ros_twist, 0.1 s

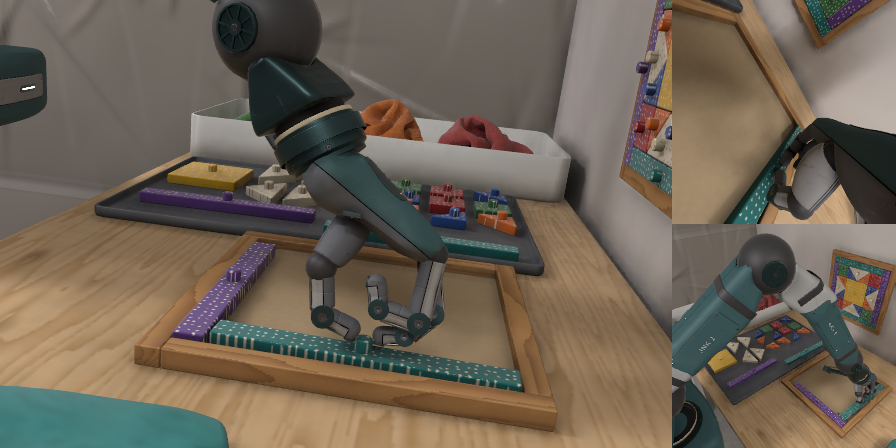R 585 -218 813, -8 -27 -96, 100 0 -8, 3, tips 17 31 107, 19 55 107, 7 44 71. Base. Camera 586 -661 1033, -7 96 -28, 99 10 9

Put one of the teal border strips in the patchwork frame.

twist: {linear: {x: 0.000, y: 0.000, z: 0.000}, angular: {x: 0.00, y: 0.00, z: 0.00}}
gripper: {position: 0.002}
thumb: {thumb_x: 0.000, thumb_y: 0.000, thumb_z: 0.000}
index: {index_x: 0.000, index_y: 0.000, index_z: 0.000}
middle: {middle_x: 0.000, middle_y: 0.000, middle_z: 0.000}
cmd_vel: {linear: {x: 0.000, y: 0.000}, angular: {z: 0.00}}
